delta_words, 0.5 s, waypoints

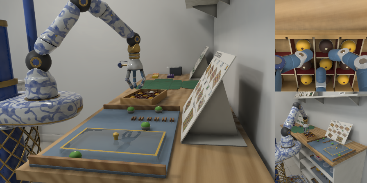R -19 226 1318, 1 100 -1, 80 0 60, 30, tips 0 -24 146, 20 11 147, -20 11 147. Base. Camera 307, -1 19 98, 100 4 0

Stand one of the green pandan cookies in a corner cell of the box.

R left 14 up 19 near 200 ccw 11 open 13t500494500i506504500m494504500 B500500500
